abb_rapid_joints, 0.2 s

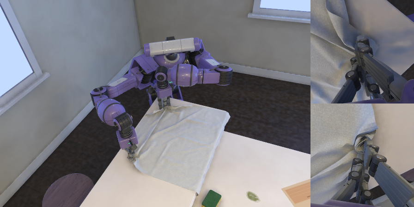R joints 97 89 -53 81 -84 102 20, 604 -432 24, 0 0 -100, -3 -100 0, 0. L joints 130 30 -66 117 -73 94 28, 328 -143 24, 0 0 -100, -100 0 0, 0. Torso joints 414. Camera 1471 -482 1111, -73 18 -66, 32 94 -10
T_ROB_R: MoveAbsJ [97.4,89.0,-53.4,81.3,-83.8,102.3,19.8], vmax, fine, tool0;
T_ROB_R: g_MoveTo 0.0;
T_ROB_L: MoveAbsJ [129.5,29.8,-66.1,117.2,-73.1,93.8,27.6], vmax, fine, tool0;
T_ROB_L: g_MoveTo 0.0;
Set_torso [414.1];

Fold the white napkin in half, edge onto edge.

T_ROB_R: MoveAbsJ [99.5,87.8,-53.1,80.0,-84.3,104.6,25.5], vmax, fine, tool0;
T_ROB_R: g_MoveTo 1.8;
T_ROB_L: MoveAbsJ [130.8,31.1,-65.3,116.2,-71.2,94.5,31.6], vmax, fine, tool0;
